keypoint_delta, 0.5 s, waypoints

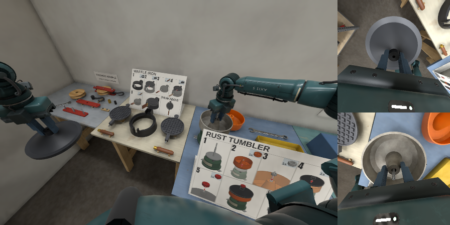R 244 435 448, 0 100 1, 93 0 36, 37. L -422 326 281, 0 100 1, 96 0 27, 27. Base. Head -16 41. Camera 615, 0 66 75, 100 0 0

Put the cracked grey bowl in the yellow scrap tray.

R506384497533499513465499487 L500499500475501493525501506 B500500500 E500500
